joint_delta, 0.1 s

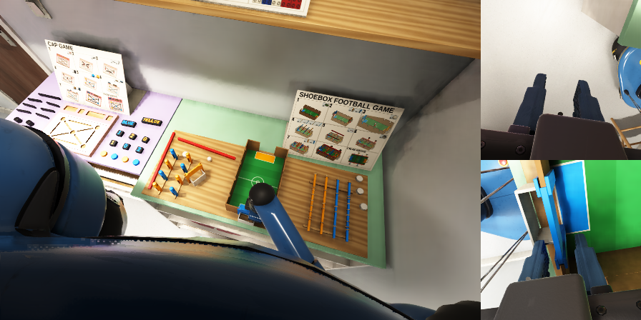R joints -45 -4 101 0 -96 -44, 315 17 77, 0 0 -100, 100 -2 0, 32. L joints 72 27 78 0 -105 -72, 242 704 181, 0 0 -100, 0 -100 0, 34. Torso joints 802. Base. Camera 93 18 909, 46 13 -88, 28 -96 0

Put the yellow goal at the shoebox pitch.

R502499520500481498500 L488480528500492562500 B500500500
